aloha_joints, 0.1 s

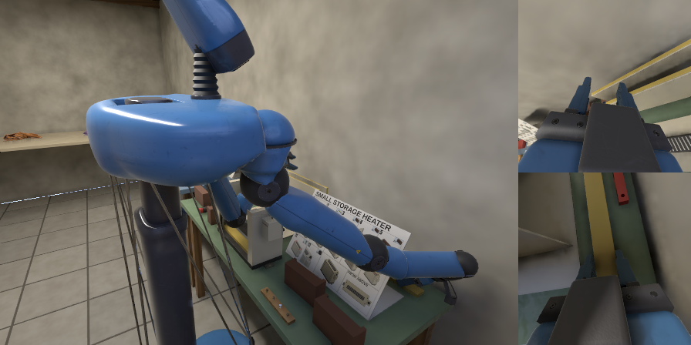R joints 22 47 37 39 -99 -111, 638 -287 26, 0 67 -74, 100 1 0, 40. L joints 11 17 138 0 -91 -54, 580 317 318, 87 18 -45, -25 -64 -73, 49. Torso joints 544. Base. Camera -229 -712 708, 48 81 -32, 86 -51 0
[0.198, 0.295, 2.401, -0.005, -1.596, -0.950, 0.52, 0.377, 0.816, 0.641, 0.683, -1.735, -1.936, 0.42, 0.544, 0.000, 0.000, 0.000]

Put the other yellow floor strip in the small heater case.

[0.198, 0.294, 2.401, -0.005, -1.596, -0.951, 0.52, 0.377, 0.813, 0.659, 0.684, -1.747, -1.926, 0.00, 0.544, 0.000, 0.000, 0.000]
